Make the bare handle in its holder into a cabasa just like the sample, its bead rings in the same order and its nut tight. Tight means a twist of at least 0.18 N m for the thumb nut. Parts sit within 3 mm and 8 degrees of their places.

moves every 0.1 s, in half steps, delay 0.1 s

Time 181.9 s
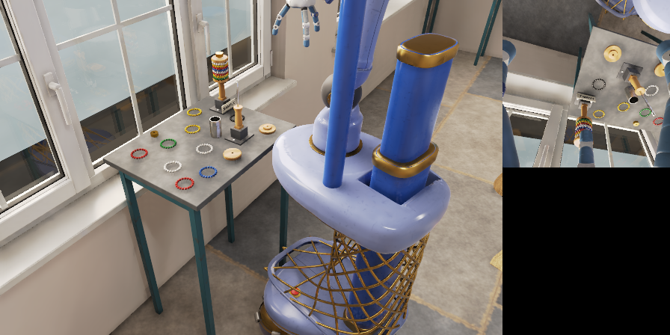C537 R533616589501600500424501436142t500418647i571541647m429541647e572550517

hold
R499502499
R496506499
R490512496t500502501i497498501m503498501
R486520492t500509503i489493504m511493504
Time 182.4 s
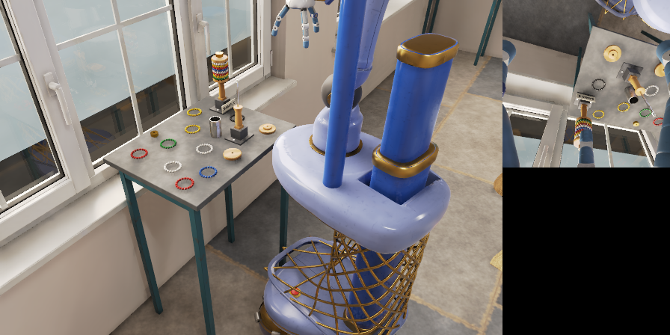C537 R532617588501600500424500436142t500418647i570541647m430541647e571550517

R480530489t500504500i497498500m503498500
R476538487t500508502i489494503m511494503
R474544486t500497498i503502498m497502498
R474546483t500501499i500500498m500500498
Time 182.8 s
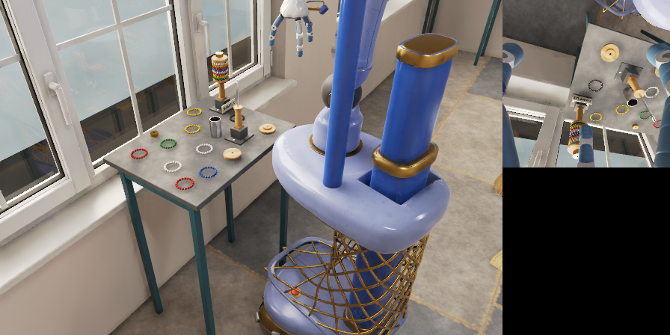C537 R527625586501600500423501436128t500426649i562535649m438535649e570549517

R473544482t500500498
R469542483t500504499i500500498m500500498
R469542483t500505499i497499499m503499499
R469542483t500504500i498499500m502499500
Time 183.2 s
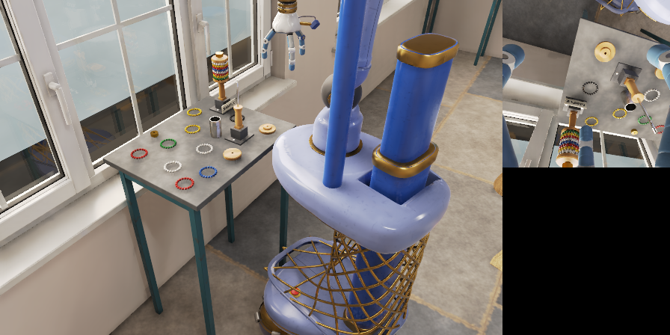C537 R521635582501600500424501436129t500428647i563536647m437536647e567549519

R470542485t500510502i487493503m513493503
R472542486t500501500i498499500m502499500
R472542486t500501499i497498499m503498499
R470542485t500500499i500500498m500500498
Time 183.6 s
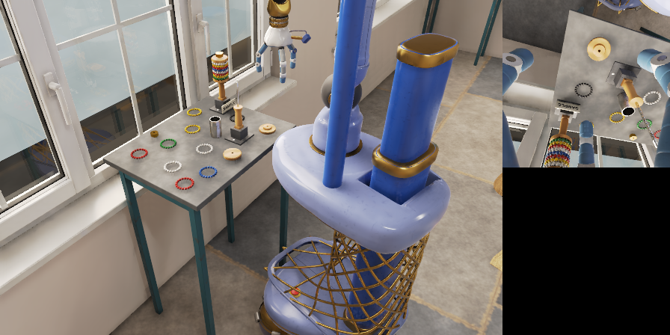C537 R513646578501600500424501436117t500432647i557533647m443533647e561548521

R473544485i498499499m502499499
R477546486t500504500i496498500m504498500
R482546490t500505500i495497500m505497500
R484548493t500505500
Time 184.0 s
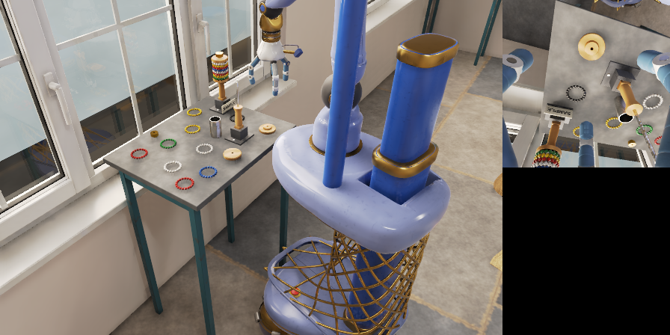C537 R509655575501600500424501436109t500436647i553531647m447531647e554548524

R489550494i496497500m504497500
R496552496t500503500i496497500m504497500
R500552497t500508500i495497500m505497500
R500550500t500502500i495497500m505497500
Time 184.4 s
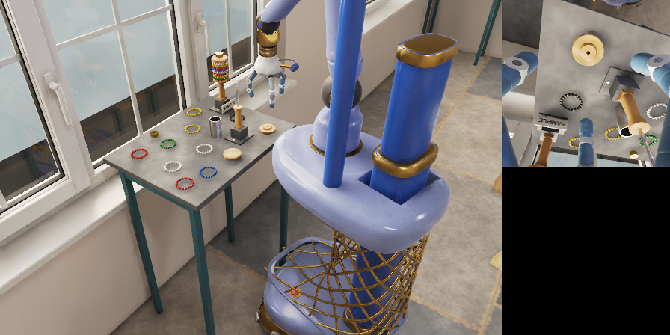C537 R508667574501600500423501436098t500441647i549528646m451528646e545550527

R499544501t500510500i485492499m515492499
R500538500t500501500i497499500m503499500
R500528500t500502500
R500518500t500501500
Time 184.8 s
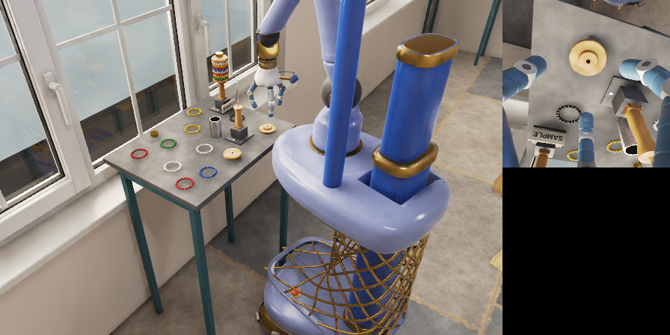C537 R507676575501600500424501436086t500446647i543525646m457525646e538551531

R501508499t500501500i500499500m500499500
R501502499t500503500i501500500m499500500
R500500500
hold
hold
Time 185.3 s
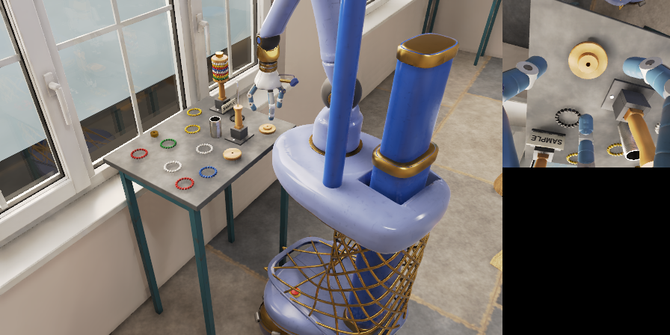C537 R507676575501600500424500436085t500449647i544525646m456525646e537552531

R500502500
R500504500i499500500m501500500
R500508500t500501500
R501514499
R500522500t500502500i497498500m503498500
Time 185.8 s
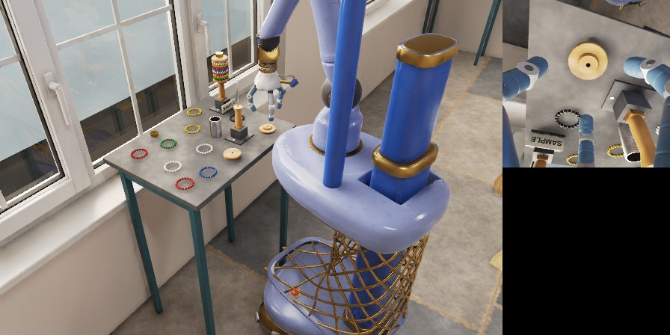C537 R507678574501600500424501435085t500449647i543525646m457525646e536552532

R499528501t500508499i490494499m510494499
R497532500t500502500i498499500m502499500
R499534499t500509499i490494499m510494499
R499532499t500499500i502501500m498501500
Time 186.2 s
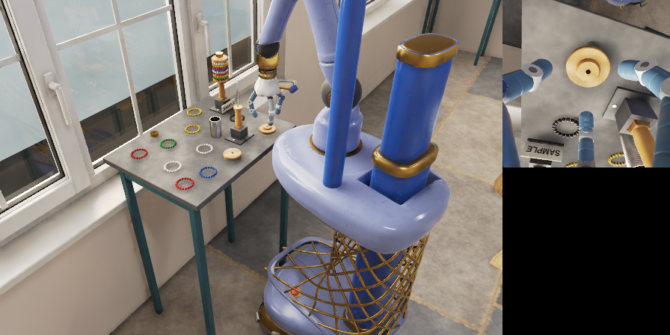C537 R507685574501600500424501436073t500454646i538522646m462522646e530555536

R497530497t500501500
R497528497t500498501i504502501m496502501
R499522499
R501516499
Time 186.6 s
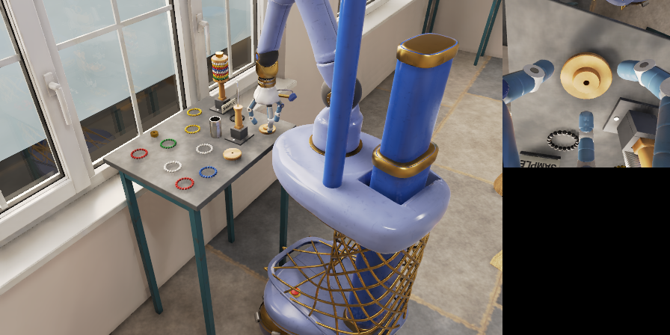C537 R506691574501600500424501435074t500455647i539522646m461522646e525557540

R501510499
R500504500
R500502500
hold
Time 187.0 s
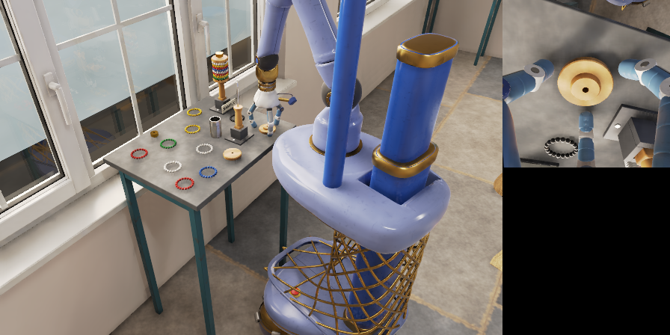C537 R507693574501600500424501436074t500455647i539522647m461523647e524558541

hold
Ri499500500m501500500
hold
R499500501t500501500
R499502501t500503499i497498499m503498499
R501504501t500507498i492495498m508495498
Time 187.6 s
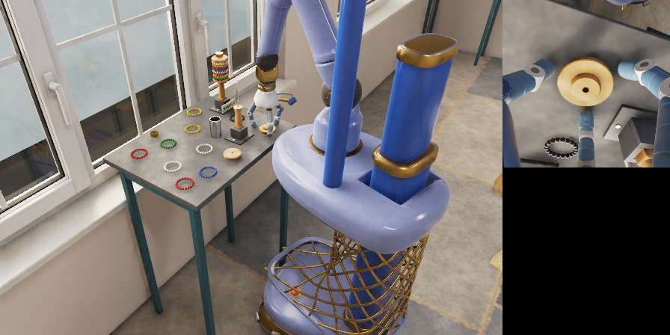C537 R506693574501600500424500436072t500456647i538522647m462522647e524558541

Rt500503499i497498499m503498499
Rt500499501i501501501m499501501
Rt500498501i503501501m498501501
Ri502501501m498501501
R501502499i501501500
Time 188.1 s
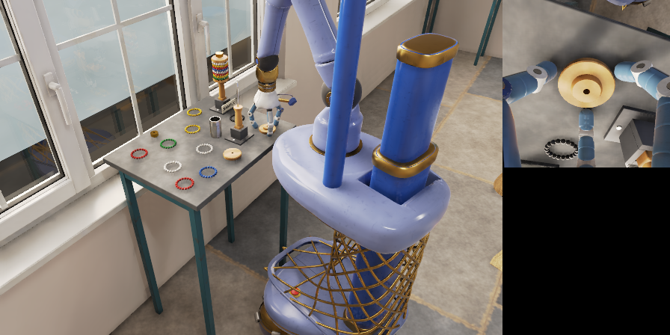C537 R507694574501600500424500436067t500458647i536521646m464521646e524558542

Ri501501500e493502496
Ri502501500m499501500
hold
Rm499501500
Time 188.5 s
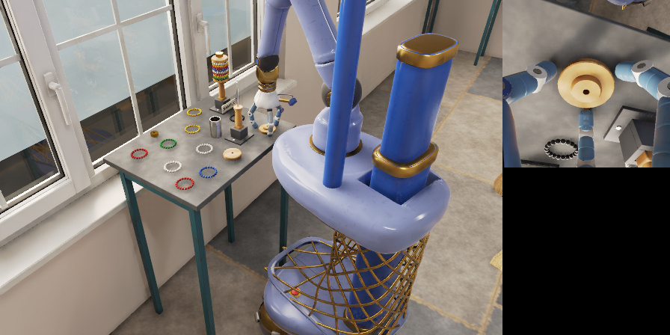C537 R507694574501600500424500436068t500458647i536521646m464521646e524558541

hold
Rt500502500i498498500m502499500
R500500500t500507499i492495499m508495499
R500498500t500511498i487492497m513492497
Rt500514496i483490495m517490495
Rt500513497i485491496m515491496
R500500500t500513497i485492496m515492496
